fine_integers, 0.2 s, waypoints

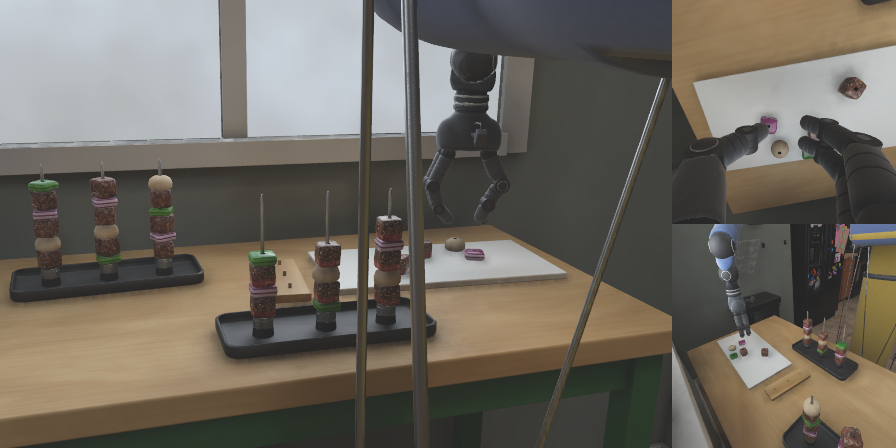R 809 -354 107, 0 1 -100, 37 93 0, 39, tips 0 -32 177, 15 30 178, -15 30 178. Camera -246 346 414, 89 -38 -26, -39 -92 2
80869,-35362,10654,-5900,-30796,-80,3942,0,-3160,17685,1517,3021,17803,-1517,3044,17819

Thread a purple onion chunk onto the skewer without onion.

81738,-38456,9154,-5980,-30855,-42,3913,0,-3233,17691,1517,3071,17809,-1517,3025,17823
